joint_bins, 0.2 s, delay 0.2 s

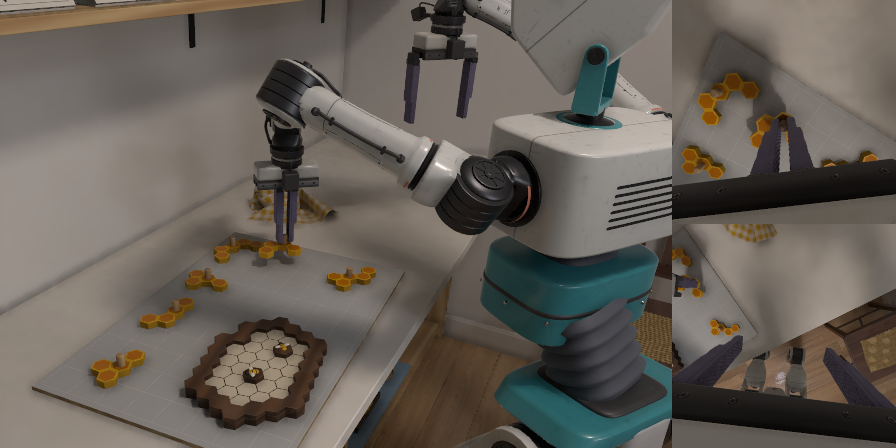R joints 116 4 -77 66 -70 112 -110, 441 10 328, 0 0 -100, 0 -100 0, 128. L joints -58 139 40 86 117 -65 18, 519 321 65, 1 0 -100, -19 -98 0, 12. Torso joints 280. Base. Camera -579 840 650, 78 -46 -41, -48 -87 5

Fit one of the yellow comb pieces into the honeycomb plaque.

128 128 128 128 128 128 128 255 156 94 113 164 109 117 108 11 128 128 128 128
